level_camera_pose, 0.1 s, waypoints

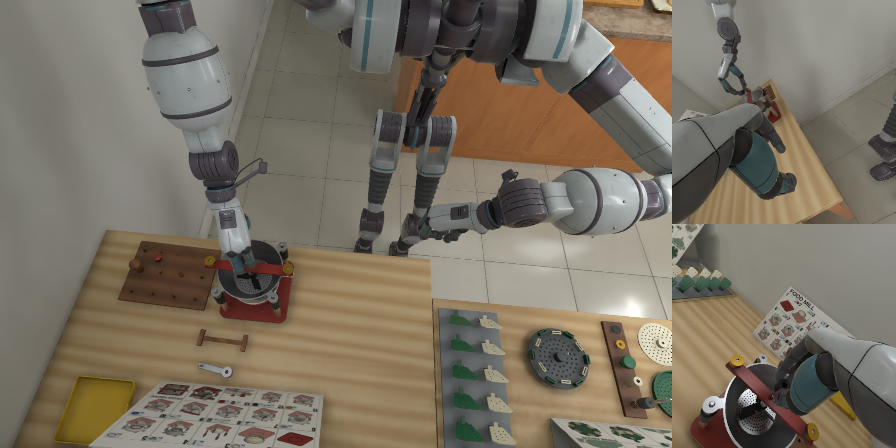R -193 887 412, 3 100 -7, 16 -8 -98, 15, tips 21 40 153, 34 74 155, 9 76 154. L 285 888 478, -2 100 3, 99 2 -11, 23, tips 21 -28 153, 22 -88 154, 9 -54 93. Base. Camera 1113, 3 87 50, 100 -3 0
R452722353503600493516492402015t500500500i500500500m500500500 L571722369498600503599502489023t500500500i500500500m500500500 B500500500

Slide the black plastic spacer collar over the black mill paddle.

R452723353501600494515494401001t501513497i499493498m499495499 Lt500499500m500500499
